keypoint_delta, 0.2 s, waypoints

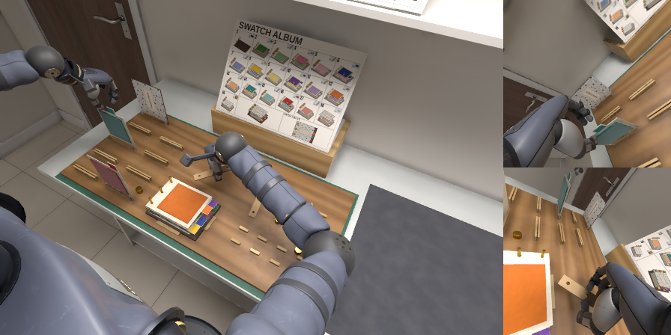R -90 659 543, -2 100 -3, -38 2 93, 9, tips 18 29 107, 18 62 109, 6 45 63, -10 42 56, -22 42 51. L -430 543 718, -14 98 11, -48 3 -88, 26, tips 15 -26 124, 24 -67 125, 7 -68 125, -10 -40 66, -21 -39 60. Base. Camera 748, 3 76 65, 100 -3 0

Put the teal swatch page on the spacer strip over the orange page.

R450490486500500507498500486t500505497i502491496m500500500r500500500l502498501 L501500500496500496500500504t500500500m500499500l500500500 B500500500
